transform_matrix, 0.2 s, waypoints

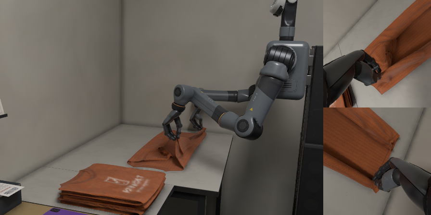R 504 -410 53, -56 4 -83, 82 -6 -56, 0, tips 16 47 120, 24 53 124, 6 55 125, -13 50 121. L 505 139 135, -35 1 -94, -94 2 35, 0, tips 17 -42 122, 24 -57 124, 6 -56 124, -13 -53 121. Base. Camera 88 1565 550, 32 -93 -18, -94 -33 3
right matrix: 0.073 0.825 -0.560 0.504 0.997 -0.064 0.036 -0.410 -0.006 -0.562 -0.827 0.053; gripper: 0.000; thumb: 0.016 0.047 0.120; index: 0.024 0.053 0.124; middle: 0.006 0.055 0.125; ring: -0.013 0.050 0.121
left matrix: -0.024 -0.935 -0.353 0.505 -1.000 0.023 0.008 0.139 0.001 0.354 -0.935 0.135; gripper: 0.000; thumb: 0.017 -0.042 0.122; index: 0.024 -0.057 0.124; middle: 0.006 -0.056 0.124; ring: -0.013 -0.053 0.121
base: 0.000 0.000 0.000

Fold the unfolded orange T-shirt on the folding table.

right matrix: 0.082 0.820 -0.567 0.510 0.997 -0.071 0.041 -0.409 -0.006 -0.568 -0.823 0.052; thumb: 0.020 0.063 0.113; index: 0.023 0.040 0.118; middle: 0.006 0.048 0.121; ring: -0.013 0.049 0.121
left matrix: -0.085 -0.925 -0.370 0.523 -0.996 0.081 0.027 0.140 0.005 0.371 -0.928 0.126; thumb: 0.019 -0.052 0.118; index: 0.024 -0.051 0.121; middle: 0.006 -0.055 0.123
